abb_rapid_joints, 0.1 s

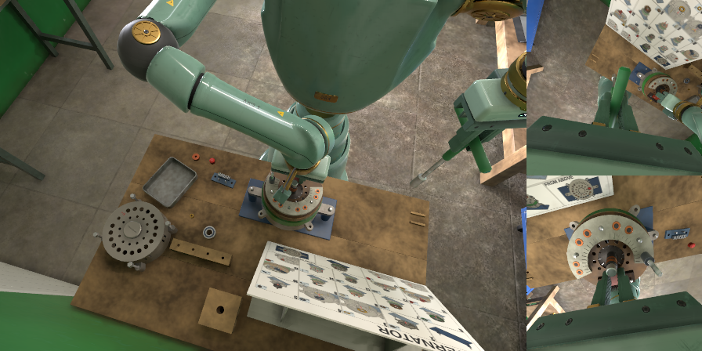R joints 95 15 -107 102 -113 88 -121, 381 -20 934, -13 0 -99, 1 -100 0, 13. L joints 145 51 -118 124 152 -102 116, 359 219 1171, 0 0 -100, 34 -94 0, 14. Torso joints 358. Base. Camera 675 -20 1574, -40 -11 -91, -28 96 0
T_ROB_R: MoveAbsJ [95.1,14.7,-106.8,101.5,-112.6,88.3,-121.3], vmax, fine, tool0;
T_ROB_R: g_MoveTo 12.6;
T_ROB_L: MoveAbsJ [144.6,51.1,-117.7,124.3,152.3,-102.1,116.2], vmax, fine, tool0;
T_ROB_L: g_MoveTo 14.1;
Set_torso [358.4];
Set_base [0.0,0.0,0.0];

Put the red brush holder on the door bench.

T_ROB_R: MoveAbsJ [95.3,14.9,-106.8,102.6,-113.7,87.9,-119.9], vmax, fine, tool0;
T_ROB_R: g_MoveTo 0.0;
T_ROB_L: MoveAbsJ [144.7,51.1,-117.7,124.3,152.4,-102.1,116.2], vmax, fine, tool0;
T_ROB_L: g_MoveTo 0.0;
Set_base [0.0,-0.1,0.0];
